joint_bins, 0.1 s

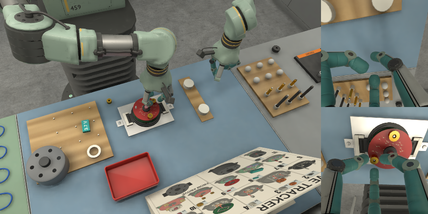R joints 103 -3 -101 79 -105 97 -11, 476 103 75, 0 0 -100, -46 -89 0, 23, tips 0 -20 147, 17 9 146, -17 9 146. L joints 99 63 -94 107 -123 113 -153, 458 358 79, 0 0 -100, -94 -34 -1, 9, tips 0 0 147, 16 -10 108, -16 -10 109. Torso joints 252. Base. Camera 845 -93 721, -44 27 -86, 40 91 8

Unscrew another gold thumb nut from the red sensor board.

127 128 130 128 124 131 172 41 128 128 128 128 128 128 128 128 128 128 128 128 128 128 128 128 17 128 128 128 128 128 128 128 128 128 128 128 128 128
